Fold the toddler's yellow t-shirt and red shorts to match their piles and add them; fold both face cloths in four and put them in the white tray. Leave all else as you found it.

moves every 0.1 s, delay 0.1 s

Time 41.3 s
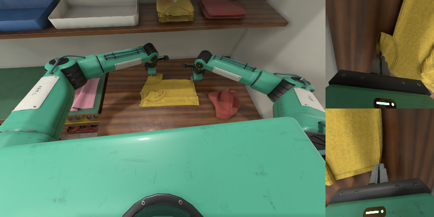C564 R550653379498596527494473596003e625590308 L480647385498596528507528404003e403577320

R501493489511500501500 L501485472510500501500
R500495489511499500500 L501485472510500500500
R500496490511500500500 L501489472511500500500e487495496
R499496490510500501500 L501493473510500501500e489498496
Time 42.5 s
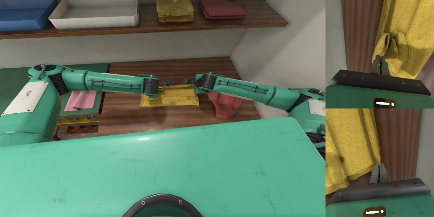C564 R551652367496579561495439579003e636592294 L482645353496579561506561421003e393582315

R499502494506500500500 L500507484506500501500
R499502495505500500500 L500508487505500500500
R500502495505500500500 L501508490504500500500
R500502496504500500500 L500509491504500500500
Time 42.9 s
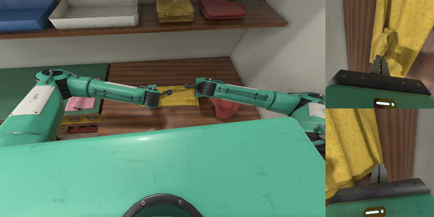C564 R551654365496574567495433574003e637593292 L482649347495574567505567426003e395587314

R500503497504500500500 L500509493504500500500
R499503498504500500500 L500508495504500500500
R499501498 L499505497
L499501498
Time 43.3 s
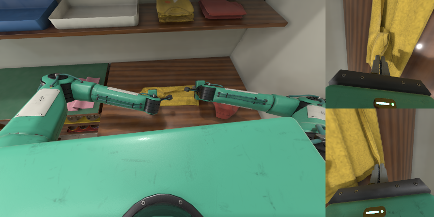C564 R551655365495571570495429571003e637595290 L482652345495571570505570429003e395590313

L499499499501500500500
hold
hold
hold
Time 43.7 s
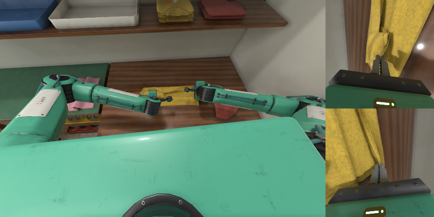C564 R551655365495571570495429571003e637595290 L482652345495571571505571430003e395590313

hold
L500499500
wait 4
L499500500
hold
hold
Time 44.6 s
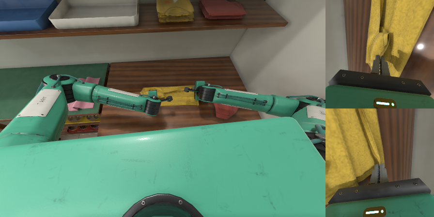C564 R551655365495571570495429571003e637595290 L482653345495571571505571430003e396590313

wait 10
R500499499501500500514 L499499498500500500514
R500499499501500500509 L499499498500500500511
R499498498 L500499498
R499497498499500500500 L500499497e501497502
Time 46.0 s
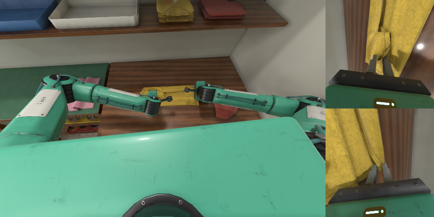C564 R551655365495570571495429570012e637595290 L482653345495571570505571429014e396590313

R500495496492500499503 L500496494500500500503
R501493493485500499506 L500492491500500500506
R500490491482500499500 L500490489
R499489491482501499503 L499489488500499499503
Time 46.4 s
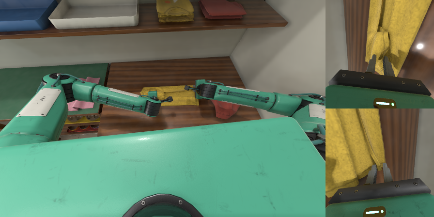C564 R552653362496582557495442582018e637591293 L483650342495571570505571429020e396589314

R497488494486505501500 L498490490500495495500
R495489497490511504503 L496491492500490491500
R492490498493514505500 L494492492500488489500
R490490498494514504503 L492491492499488489505
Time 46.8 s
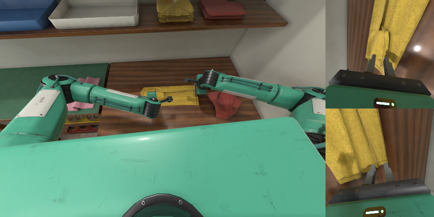C564 R550648361499590543508457590024e634590297 L482646338495572570521569431023e394592311

R487489499494514504500 L488492492499487489500
R484490499494515505504e483504518 L486492493500487488503
R480491500493515505500 L483494493500488488500e481504487
R477491500493514504503 L482493493499488489503
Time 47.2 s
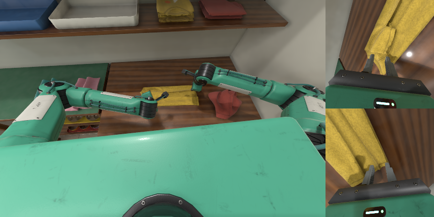C564 R544644361501594535530467589031e628592304 L476643336494573568544563436031e387595306

R474490501494514504500 L480494493499488489500
R472489502494514504503 L477495493499487489503
R470489503494514505500 L475495493500487488500
R468490505494514505503 L474495493500488488503
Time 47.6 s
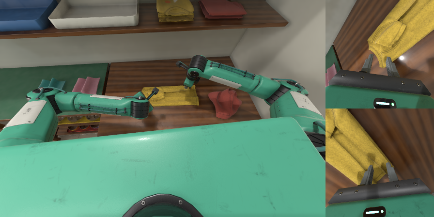C564 R534641362501596526548476585037e617596312 L468641333494575566563554444037e377597298

R467491507494515505500 L473496494499488489500
R468492508494514504500 L473498495499489490500e474495477
R479494506496508502500 L483499497500493494500
R492497502499503501500 L494499498
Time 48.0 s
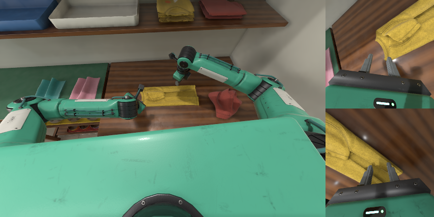C564 R521638365500598518565487575040e605599319 L458640331495576564579542455040e368596289

hold
L501499499500500500500
hold
hold
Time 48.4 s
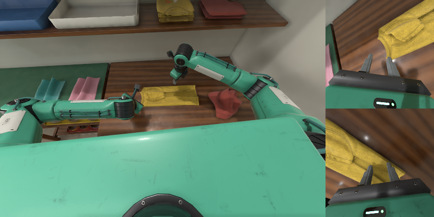C564 R520637365499598517566488574040e604599319 L457640331495577564580542456040e367596289

hold
R501500499
L501499499
hold
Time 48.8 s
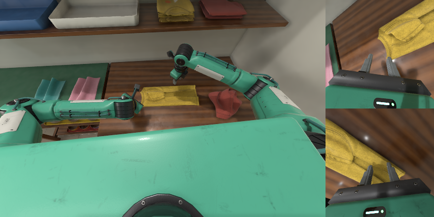C564 R520637365499598517566487574040e605599319 L457640331495577564580542456040e367596289

hold
hold
B498496500
B493485500
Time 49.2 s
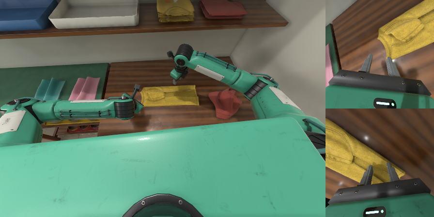C564 R521638365499598517566487574040e605599319 L458640331496577564580541456040e368596289

L502499499 B486472500
B482466500
B483468500
R500499499 B490480500
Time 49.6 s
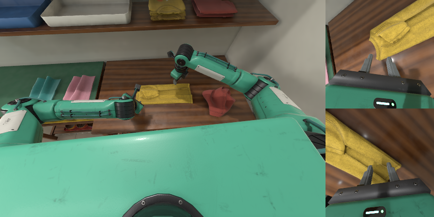C564 R520637365499598518566488574040e604599319 L457640331495576564579542456040e366596289

hold
hold
hold
hold
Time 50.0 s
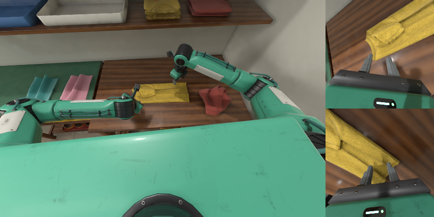C564 R521638365499598517566487574040e606599319 L458640331496577564580541456040e368596288

hold
hold
hold
hold
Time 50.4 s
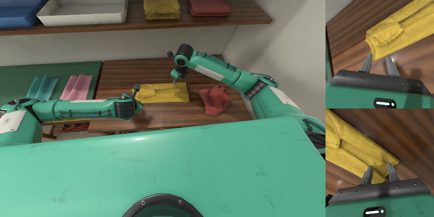C564 R520638365499598518566487574040e605599319 L457640331495577564580542456040e367596289

R500497499 L500497499
R501491499e499492500 L500491499e500492500
R501483499e499483500 L500483499e500483500
R500476499e499478501 L500476499e500477500
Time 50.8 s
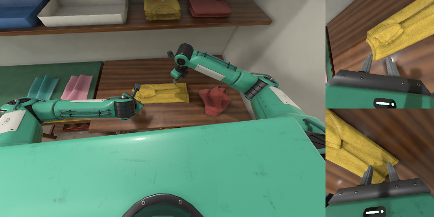C564 R520637365499598518566487574040e605599319 L457640331495577564580542456040e367596289

R500472498e499477502 L500472499e500477501
R500475499e499478502 L500475499e500478501
R500478499e499480501 L500479499e500479501
R500480499e498481500 L501481499e500480500
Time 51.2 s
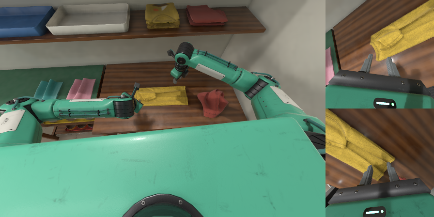C564 R520636365499598518566487574040e605598319 L457638331495576564580542456040e367595289

R500479499e498480500 L501479499e500479500
R500479499e499479500 L500479498e500479500
R500483499e499481500 L500483499e500481499
R500491499e499488499 L500491499e500488499
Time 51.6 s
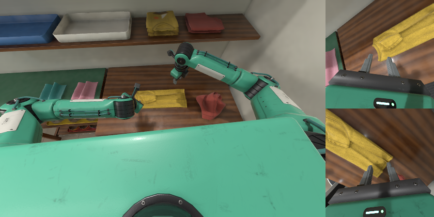C564 R520636365499598518566487574040e605599319 L457639331495577564580542456040e367596289

hold
hold
hold
hold
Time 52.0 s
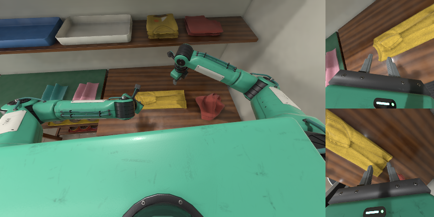C564 R520638365499598517566487574040e605599319 L457640331495577564580542456040e368596289

R480504500500504500500 L495506502499496497500
R459510502499508501500 L491513506498492494503
R450513503498510501500 L488517507498491493500
R453513504498510501500 L488517506498491493496
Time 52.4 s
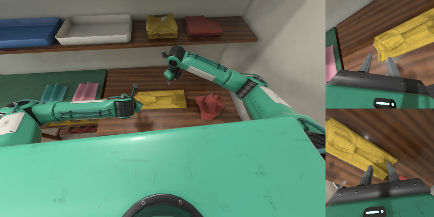C564 R505642366500599515574490566040e592603323 L454646333495579562587534464043e366598285

R456512504499510501500 L490515504498491493500
R457512503499510501503 L492515503498491493495
R460512503499510501500 L493515503497491493500
R463512502499510501496 L493515504497491493500
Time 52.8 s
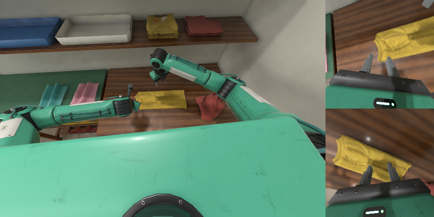C564 R489647368501599513582492556043e573607326 L450652335495581558593525474038e364601280

R466512502499510502500 L494515504498491493500e498503494
R467512501499509502500 L494515504498491493500
R469512501499509501500 L495514504498491493500
R470512501499510501500e467500500 L496514503498491493500
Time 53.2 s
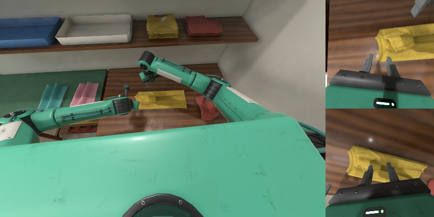C564 R474653369501599511590494544039e558609326 L448659337496583555598514486038e363602277

R472513502499510501500 L497515501497491493500
R474513502499510501503 L498514501497491493503
R477513502499510502500 L499513500498491493500
R479512501499510502496 L501513499498491494496
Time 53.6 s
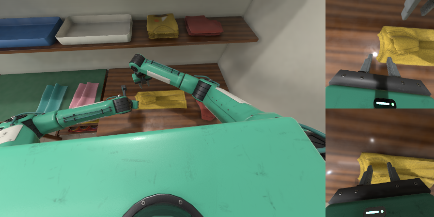C564 R462660370501600508596496528042e546609324 L446666338498586551600502501039e363605274

R482512501499510501500 L502513499
R484512500499509501500 L502513499500498499500
R486512500498509502500 L501513499
R487512500498510502500 L500513499e502502500
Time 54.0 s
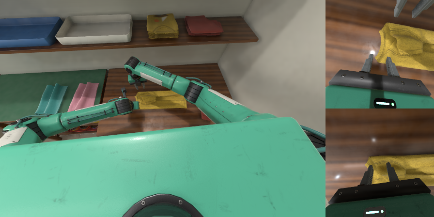C564 R455665371501600505599499515038e537610322 L447672338498586550600500504037e365609273

R489513500499510501500 L501513499
R491514500499509501500 L502511499
R493513500500506501500 L501507499
R494513500
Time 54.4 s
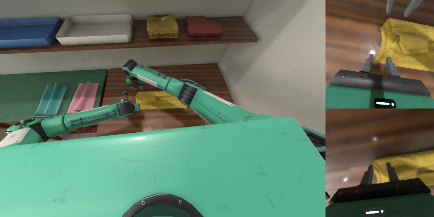C564 R451672371500600504600500503038e530610319 L447676338498586550600500504037e366610272

R495513500
R497512500
R499507499
hold
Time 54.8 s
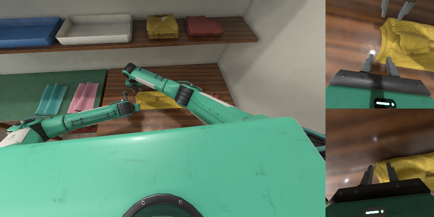C564 R449676371500600504600500504038e527610318 L447676338498586550600500504037e366610272

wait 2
L501499499
hold
R502498499 L502499499
hold
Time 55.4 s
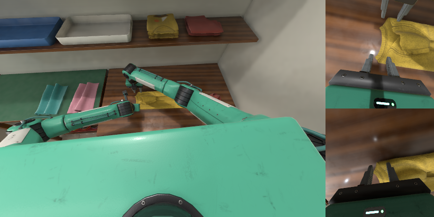C564 R449676371500600504600500504038e527610318 L447676338498586550600500504037e366610272

R502499499
hold
hold
R501502498500500496500 L502501501500500496500
R502505497500500492500 L502503503500500492500
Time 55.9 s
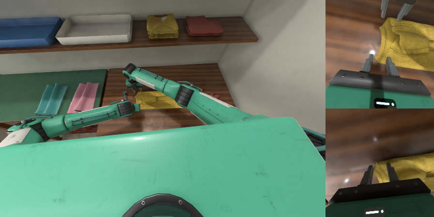C564 R449676371501600504600499504038e526610318 L447676338498586550600499504037e365610272

R501505497500500491500 L501504503500500491500
R501505498500500491500 L501504502501500491500
R502505499 L501504501
R502505499501500498500 L501504500500500498500
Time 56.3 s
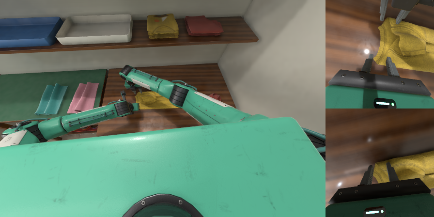C564 R450679370514599504599486504038e518606316 L448679339509586551599487504037e363610269

R502506499 L503504499
R501505498 L502505499
R501503498
hold
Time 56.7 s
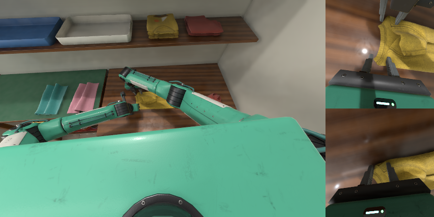C564 R450681371514599505599486503038e516606316 L448680340510586551599486504037e364610269

hold
R502502498499500500497 L501502500500500500497
R503502498499500500493 L502502500500500500494
R504502499500500500500 L504502499
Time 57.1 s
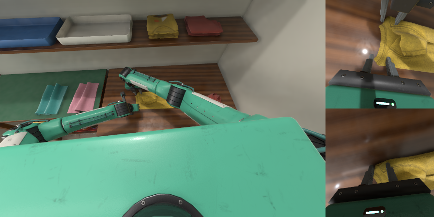C564 R450681371514599504599486504031e517606316 L448680340510586551599486504031e364611269

R505502499500500500495 L505502500500500500494
R506502499 L506502500
R506501499500500500495 L505501500500500499495
R506501499 L505501500
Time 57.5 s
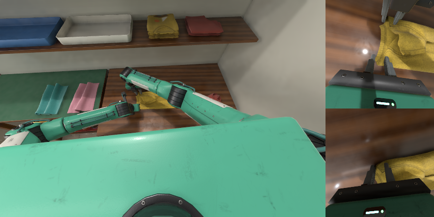C564 R451681371514599504599486504021e518607316 L449680340510585551599486504021e365611269

R505501499500500500494 L504501500500500500494
R504501499 L504501500
R504501499500500500495 L503501500499500500495
R505501499 L503501500
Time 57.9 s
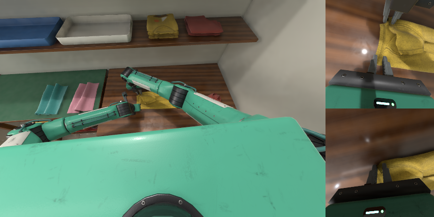C564 R452681371514599504599486504011e520608316 L451680340510586551599486504010e365612270

R505502499500500500497 L503502500500500500497
R505502499 L503502499
R505502500 L503502499
hold
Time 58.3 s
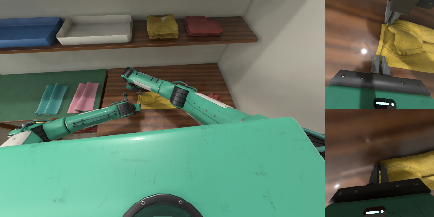C564 R453681371514599504599486504007e521609317 L451680340510585551599486504006e366612270

hold
L501502499499500500495
Le500497504
hold
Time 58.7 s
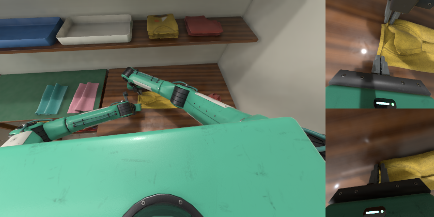C564 R453682371514599504599486504007e521609317 L452680340510585551599485504002e366612271

hold
hold
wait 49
R503496499501500501500 L501496499501500502500
R504490498502500502500e514502505 L502489498502500503500
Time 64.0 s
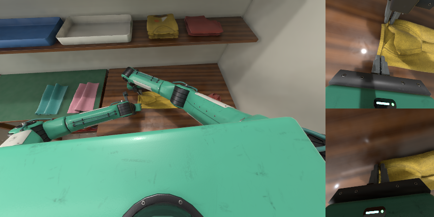C564 R454680371513599505599487504005e523609317 L452679340509585552599487504002e366612271

R506485499503500502495 L504484498503500504500
R508482499504500502500 L506482498503500504500
R508482499504499503500 L507482498503499504500
R509482499503499503500 L508481499503499504500
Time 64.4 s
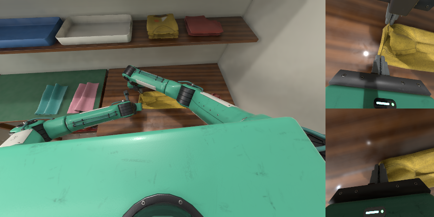C564 R456674370509599511599490504003e532611319 L454672339504583555600492504002e367612272

R510482499503500504500 L510481499504500504500
R512482499503500505500 L512480499504500504500
R515482500504500506500 L515480498504500505500
R517481500504500506500 L520479499504500505500e517504518
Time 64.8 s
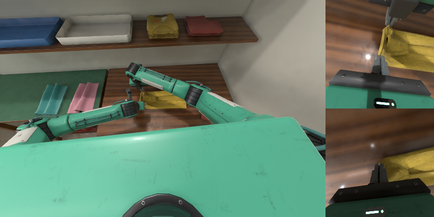C564 R461667370503599515600496504003e543614321 L458665339500581559600497504002e371613276

R520479500504500506500 L523479499504500505500e521504521
R523478500504500506500 L526478500504500505500
R525478500503500506500e536500502 L528478500504500505500
R525479500503500506500 L528478501504500505500
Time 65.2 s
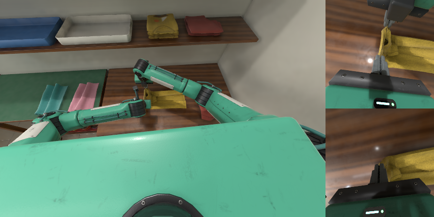C564 R471657371493597521600506504003e557615321 L470655339494576564600505504002e381616285

R516486500502500504500 L518486500
L507495499
L500499499501500500500
hold
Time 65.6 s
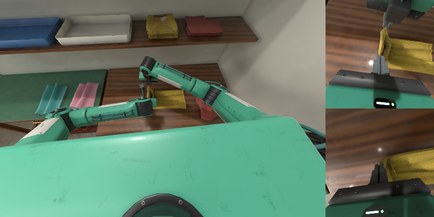C564 R473655371491597522600509504003e563615321 L473652340493575566600506504002e386617288

hold
hold
hold
hold
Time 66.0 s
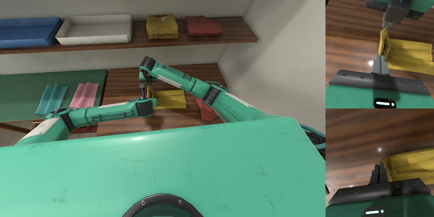C564 R473655371491597522600509504003e562615321 L473652340493575566600506504002e386617288

hold
R503498499 L502499499500500501500
R512493500500500502500 L513495500500500502500
R523488500501500504500 L524490502500500502500e525502517
R529488501501500506500 L531488502500500502500e531502519
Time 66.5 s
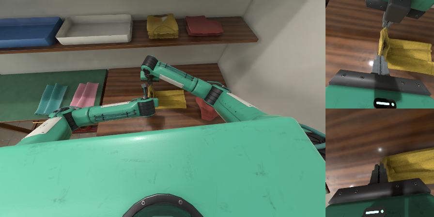C564 R480651371487596523599512504003e568615321 L479650340491575566600508504002e391617292

R529489501500500506500 L532489501501500503500e533502517
R526491501500500505500 L530491500501500503500e534503515
R525494500500500505500 L529494499501500503500e533503513
R526497500501500505500 L528496499e531502511
